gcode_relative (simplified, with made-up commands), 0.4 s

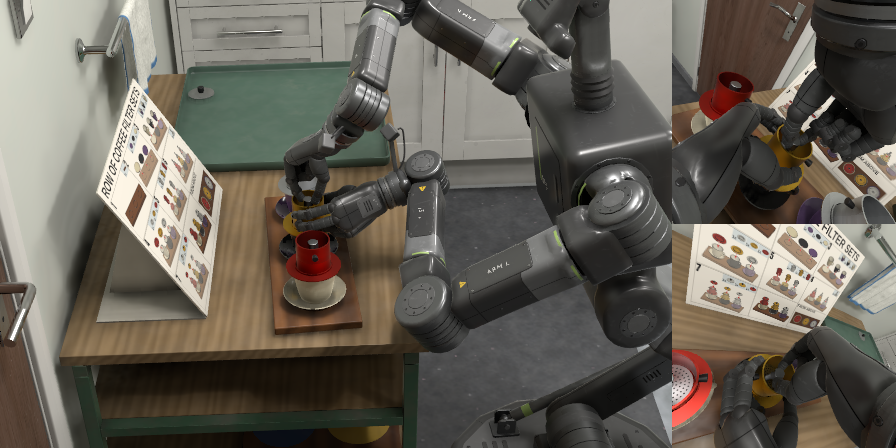R 510 -131 146, 0 1 -100, 86 -50 0, 5, tips 14 32 124, 16 59 125, 6 45 63, -10 43 56, -22 42 51. L 509 -128 118, 76 -51 -41, -56 -83 0, 51, tips 16 -13 124, 24 -78 125, 6 -79 125, -10 -43 56, -22 -42 51. Base. Camera 564 1388 1099, -6 -83 -56, -100 8 -2

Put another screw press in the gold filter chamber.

T1 G91 G1 X-0.6 Y-0.2 Z-0.3 A0.0 B0.1 C-45.3 S0.0
T2 G91 G1 X0.0 Y0.0 Z0.0 A0.0 B0.0 C0.0 S35.8
